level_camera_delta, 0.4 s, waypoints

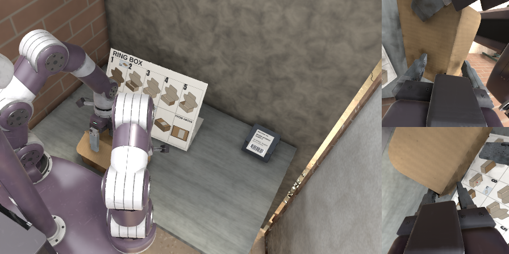R -106 1064 676, -14 88 46, -30 -48 83, 54. L -220 1025 702, -9 96 -25, -48 -26 -84, 88. Base. Camera 2056, 7 79 60, 100 -9 0

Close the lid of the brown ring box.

R500500500500500500499 L501511499500500500500 B500500500
